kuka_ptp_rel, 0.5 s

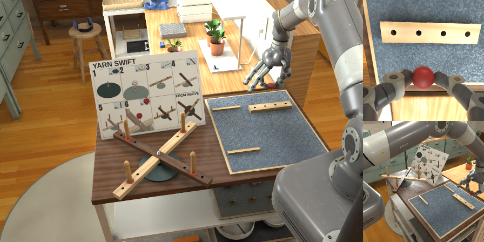R joints 21 63 0 61 -16 66 -115, 729 -239 96, 1 4 -100, 26 97 4, 27, tips 0 -27 175, 30 99 174, 0 24 177, -30 102 173. Torso joints 855. Base. Camera -243 525 885, 73 -26 -64, -37 -93 -4

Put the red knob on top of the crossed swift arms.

PTP_REL {A1 -0.14, A2 -0.84, A3 0.04, A4 1.20, A5 0.11, A6 -0.46, A7 0.32}
GRIP(12.4)
SET_index({index_x 0.0, index_y -1.5, index_z 1.0})
SET_ring({ring_x 0.0, ring_y -4.1, ring_z 1.7})
